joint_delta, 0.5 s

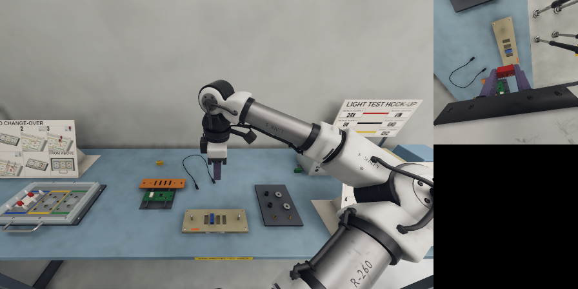R joints 64 107 -63 120 -61 104 -26, 597 6 277, 0 -1 -100, -100 -1 0, 35. Torso joints 679. Base. Camera 258 2 608, 82 2 -57, 2 -100 0

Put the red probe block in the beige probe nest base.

R519404337614338400520490 B500500500
